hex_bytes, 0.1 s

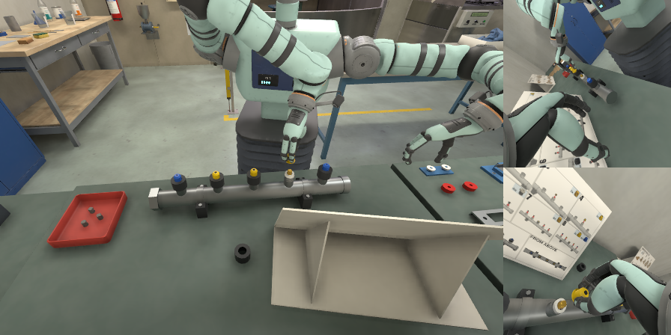R 102 354 459, 0 100 -1, -51 -1 -86, 12, tips 13 27 104, 20 51 106, 5 52 105. L 412 338 426, 0 100 0, 100 0 -1, 60, tips 12 -3 105, 20 -76 105, 6 -76 105. Base. Camera 528, 0 65 76, 100 0 0

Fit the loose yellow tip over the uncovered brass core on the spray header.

8037EB839800800800FFF80080080080080080080080080080080080080080080040E800800800800800800800800800800800800
